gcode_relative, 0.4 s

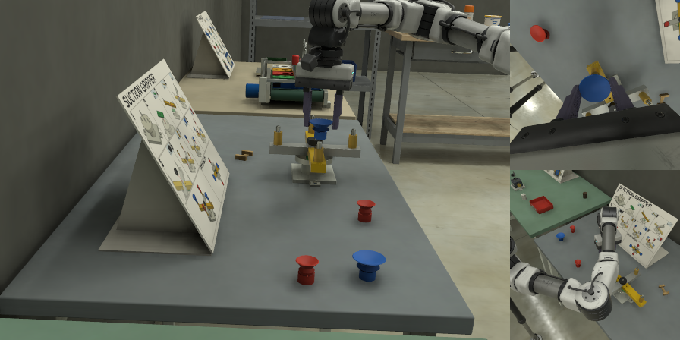R 657 81 161, 0 0 -100, 100 9 0, 49. Base. Camera 352 1271 452, 34 -89 -31, -93 -36 3

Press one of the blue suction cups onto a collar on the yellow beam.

G91 G1 X1.5 Y0.2 Z-6.8 A0.0 B0.0 C0.0 S39.1
